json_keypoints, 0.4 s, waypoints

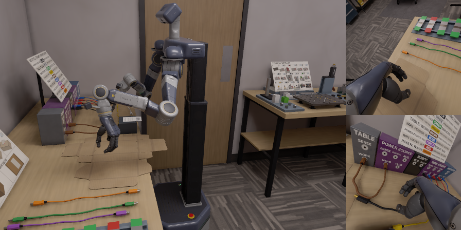R 439 -57 123, 16 13 -98, 90 -43 9, 28, tips 15 25 124, 24 68 125, 6 68 125, -10 40 66, -21 39 60. L 442 509 143, 39 -2 -92, 77 -54 34, 28, tips 15 -25 124, 24 -68 125, 6 -69 125, -10 -40 66, -21 -39 59. Base. Camera 350 1539 667, -19 -92 -35, -98 20 2
{"right": {"points": [419.3, -72.8, 240.4, 417.0, -46.8, 120.9, 460.2, -67.5, 125.2], "thumb": [14.6, 25.3, 124.3], "index": [23.9, 68.4, 125.2], "middle": [6.2, 68.3, 125.0], "ring": [-9.9, 40.4, 65.8], "little": [-21.1, 39.0, 59.6]}, "left": {"points": [394.7, 510.7, 253.6, 460.4, 495.7, 151.4, 423.4, 521.7, 135.1], "thumb": [15.1, -25.3, 124.3], "index": [23.5, -68.2, 125.2], "middle": [6.1, -68.6, 125.3], "ring": [-9.8, -40.1, 66.3], "little": [-21.3, -39.0, 59.4]}, "base": [0.0, 0.0, 0.000]}

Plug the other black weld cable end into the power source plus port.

{"right": {"points": [426.8, -13.9, 183.4, 428.0, 11.7, 63.7, 470.1, -12.0, 68.9], "thumb": [14.8, 25.8, 124.3], "index": [23.9, 68.1, 125.2], "middle": [6.1, 68.4, 125.0], "ring": [-9.9, 40.7, 65.4], "little": [-20.8, 39.0, 59.6]}, "left": {"points": [394.2, 511.0, 253.3, 460.0, 495.9, 151.2, 423.0, 522.0, 134.9], "thumb": [15.1, -25.0, 124.3], "ring": [-9.9, -40.4, 66.1], "little": [-20.6, -38.6, 58.7]}, "base": [0.0, 0.1, 0.000]}
